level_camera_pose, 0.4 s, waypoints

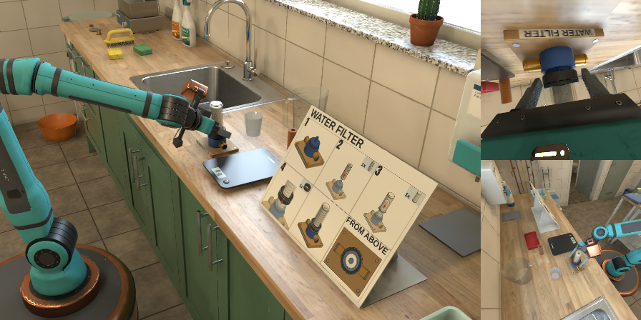R -71 712 1422, 55 58 60, -74 0 67, 76. Base. Camera 771, 0 50 87, 100 0 0
R482678606555558560426500567076 B500500500

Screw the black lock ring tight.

R482678606517557580402500521076
